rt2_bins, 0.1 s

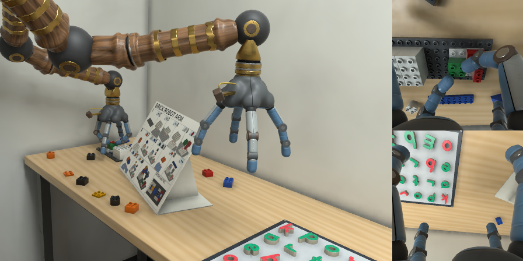R 631 27 268, 0 0 -100, 0 100 0, 195, tips 0 -110 179, 109 0 179, 0 109 179, -109 0 179. L 233 807 38, 0 0 -100, -98 18 0, 25, tips 0 22 163, 132 0 168, 1 -23 163, -133 0 168. Base. Camera 429 -851 540, 10 96 -25, 99 -9 5

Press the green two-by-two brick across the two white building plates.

0 128 128 128 128 128 128 0 128 128 128 128 128 128 128 128 128 128 128 128 128 128 128 128 128 128 241 128 128 128 128 128 128 128 128 128 128 128 128 128 128 128
